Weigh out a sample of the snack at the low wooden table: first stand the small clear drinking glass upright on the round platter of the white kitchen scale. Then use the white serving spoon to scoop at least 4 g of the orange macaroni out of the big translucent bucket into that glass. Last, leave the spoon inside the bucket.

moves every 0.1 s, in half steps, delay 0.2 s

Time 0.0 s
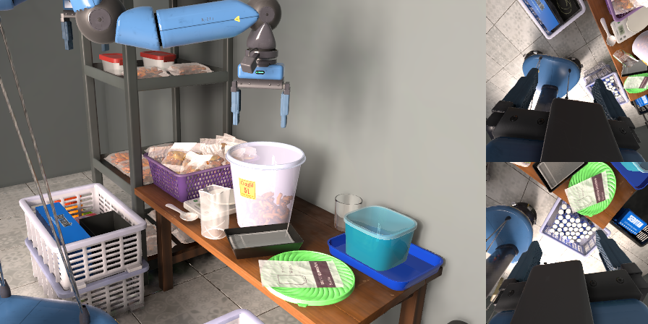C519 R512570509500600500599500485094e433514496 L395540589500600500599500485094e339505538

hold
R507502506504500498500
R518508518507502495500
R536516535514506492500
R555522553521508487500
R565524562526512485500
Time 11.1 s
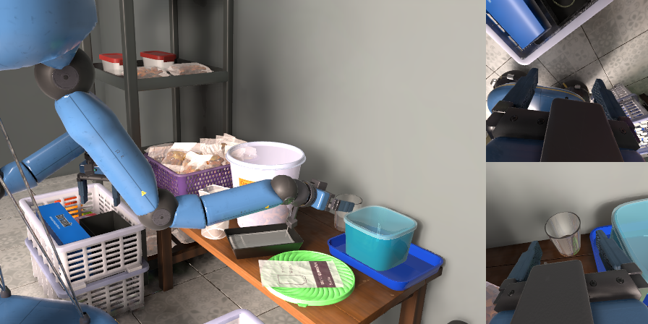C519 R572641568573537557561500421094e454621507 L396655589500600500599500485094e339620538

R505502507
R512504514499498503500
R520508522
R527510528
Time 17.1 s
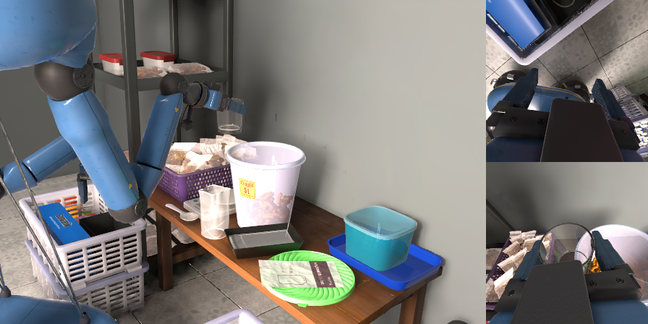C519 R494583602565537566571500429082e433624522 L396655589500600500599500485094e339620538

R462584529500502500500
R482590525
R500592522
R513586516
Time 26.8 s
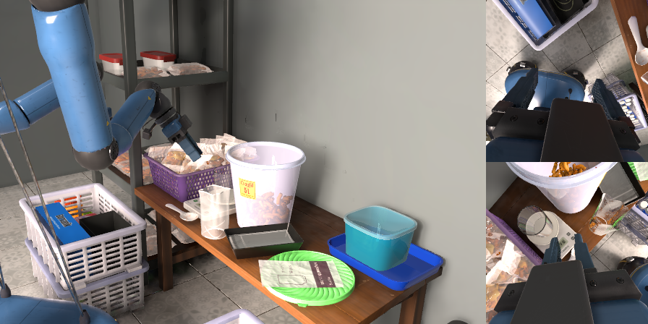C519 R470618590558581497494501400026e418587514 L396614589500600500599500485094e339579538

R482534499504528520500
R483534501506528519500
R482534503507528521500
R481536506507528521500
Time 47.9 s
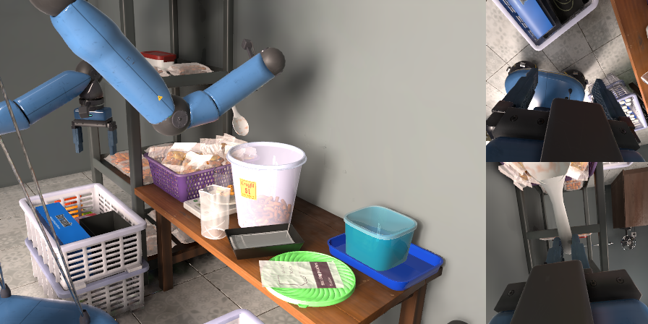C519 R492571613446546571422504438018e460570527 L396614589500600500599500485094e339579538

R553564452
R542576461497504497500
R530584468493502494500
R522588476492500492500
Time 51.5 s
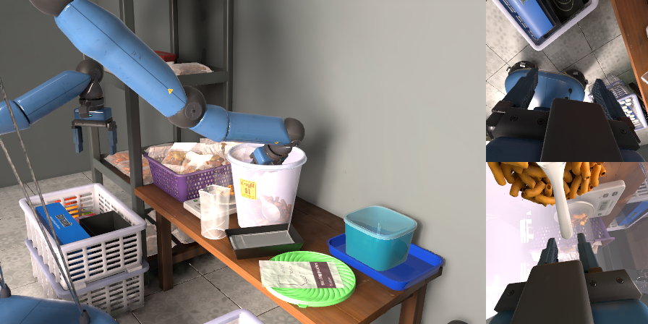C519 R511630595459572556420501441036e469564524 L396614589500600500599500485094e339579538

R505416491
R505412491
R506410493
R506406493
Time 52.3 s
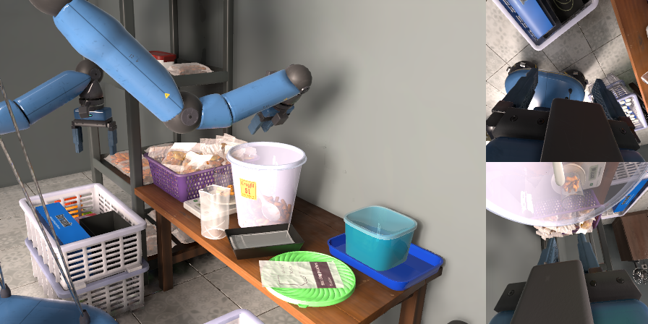C519 R514593592460573556419501441036e468566521 L395614589500600500599500485094e339579538

hold
hold
hold
hold
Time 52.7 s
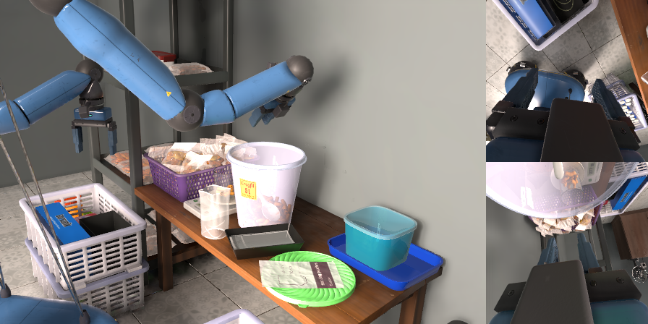C519 R514589591459572556420500441036e469565522 L396614589500600500599500485094e339579538

hold
hold
hold
hold
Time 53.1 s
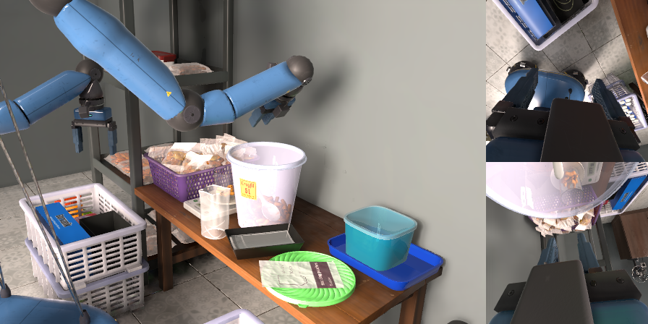C519 R514590591459572556420500440036e469565522 L395614589500600500599500485094e339579538

hold
hold
hold
hold
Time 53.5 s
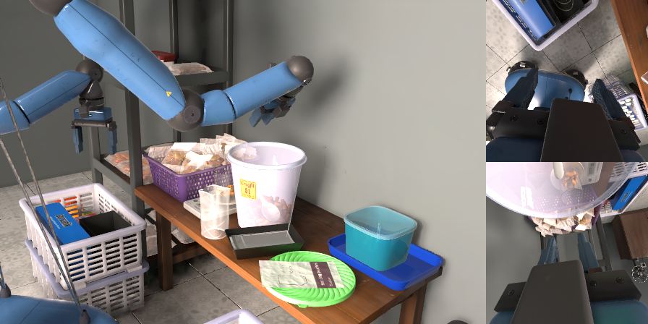C519 R514590591459572556420500440036e469565522 L395614589500600500599500485094e339579538

done
